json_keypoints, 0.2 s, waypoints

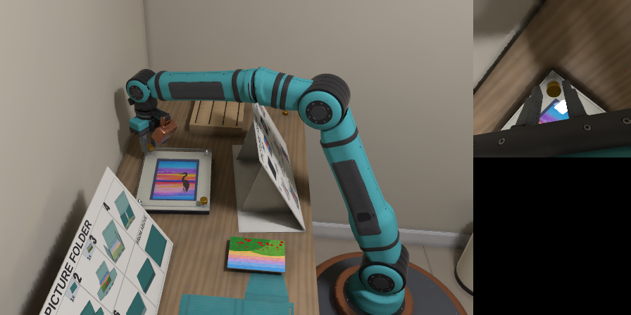R 782 389 57, 0 0 -100, 22 -97 0, 33. Base. Camera -342 1015 1001, 59 -53 -61, -65 -76 4
{"arm": {"points": [782.3, 388.8, 177.1, 775.8, 414.2, 57.1, 787.5, 363.0, 57.1]}, "base": [0.0, 0.0, 0.000]}

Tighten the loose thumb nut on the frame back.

{"arm": {"points": [782.8, 387.4, 176.4, 783.4, 403.5, 56.4, 780.8, 371.0, 56.4]}, "base": [0.1, -0.1, 0.000]}
